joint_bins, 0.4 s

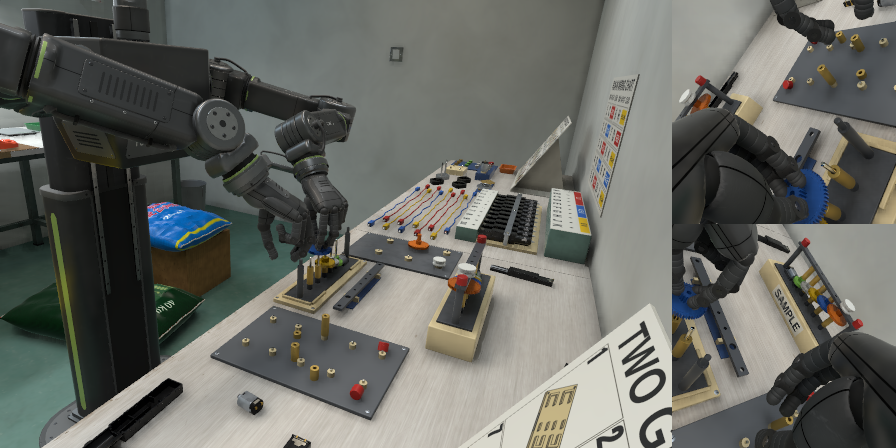R joints 112 53 -124 116 -109 38 -141, 514 -163 122, 0 0 -100, 84 55 0, 17, tips 13 24 104, 20 54 105, 6 54 105, -8 34 55, -18 33 50. L joints 76 25 -87 108 46 -70 60, 502 -27 92, 0 0 -100, -88 47 0, 5, tips 12 -30 105, 20 -48 106, 5 -48 105, -9 -35 50, -18 -34 45. Torso joints 658. Base. Camera 829 -677 377, -39 86 -33, 90 43 6

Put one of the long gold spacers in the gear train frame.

128 128 128 128 128 128 128 55 128 128 128 128 128 128 128 128 128 128 128 128 128 128 128 125 128 127 127 125 130 128 0 128 128 128 128 128 128 128 128 128 128 128 128 128 128 128 128 128 128 128
